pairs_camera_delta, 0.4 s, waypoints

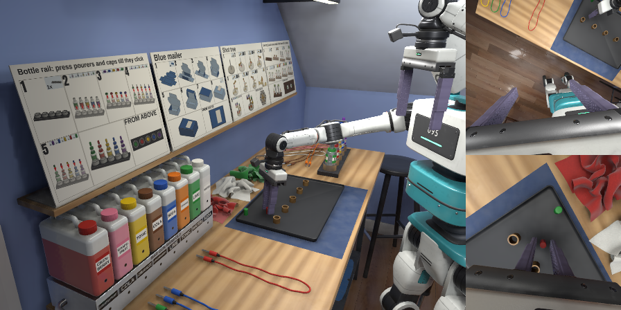R 133 202 1333, -8 95 31, -37 -31 87, 32. L 456 -93 876, 0 94 34, -12 -34 93, 128. Base. Camera 1548, 0 -94 -34

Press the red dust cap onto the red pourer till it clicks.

R: position x=-1 y=+1 z=+0 rotation rx=-0.1 ry=+0.0 rz=+0.1 grip=-25 | base forward=+0 left=+0 turn_left=+0.0
